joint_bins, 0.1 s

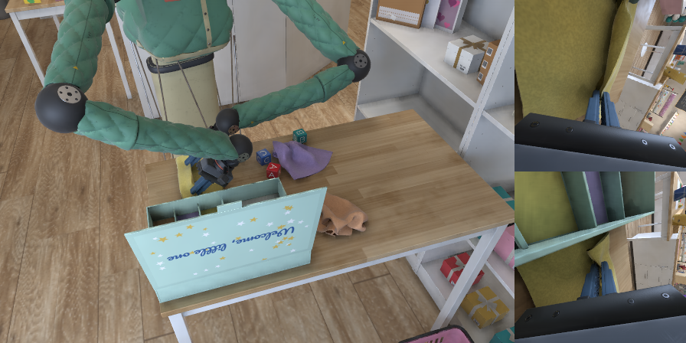R joints 79 25 -123 107 -106 106 100, 562 -174 27, -12 -73 -67, -11 -66 74, 7. L joints 47 32 -94 120 54 -38 77, 422 -151 29, -11 -73 -67, -10 -66 74, 6. Torso joints 836. Base. Camera 1492 -335 962, -67 28 -68, 42 91 -4

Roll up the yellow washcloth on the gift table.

128 128 128 128 128 128 128 37 128 128 128 128 128 128 128 37 128 128 128 128
